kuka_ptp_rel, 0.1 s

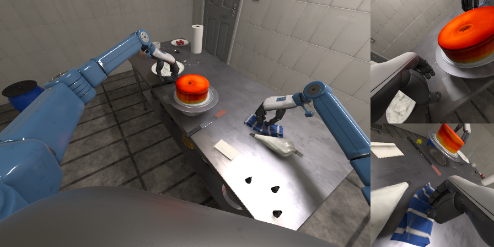R joints 47 39 -37 78 82 -79 -53, 798 -294 21, 0 0 -100, 29 96 0, 15, tips 21 47 176, 30 86 177, 6 82 178, -18 74 173, -39 79 155. L joints 75 37 -64 54 95 -67 -44, 948 331 131, 0 0 -100, -61 79 0, 60, tips 21 -26 176, 30 -107 178, 6 -107 178, -18 -108 173, -40 -111 155. Torso joints 382. Camera 136 19 653, 65 16 -75, 23 -97 0

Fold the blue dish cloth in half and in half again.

R: PTP_REL {A1 0.05, A2 0.01, A3 0.01, A4 0.06, A5 0.01, A6 -0.06, A7 0.07}
R: GRIP(8.8)
R: SET_thumb({thumb_x -0.1, thumb_y 1.7, thumb_z 0.0})
R: SET_middle({middle_x 0.0, middle_y -1.3, middle_z 0.0})
R: SET_little({little_x -0.1, little_y -1.6, little_z 0.0})
L: GRIP(60.6)
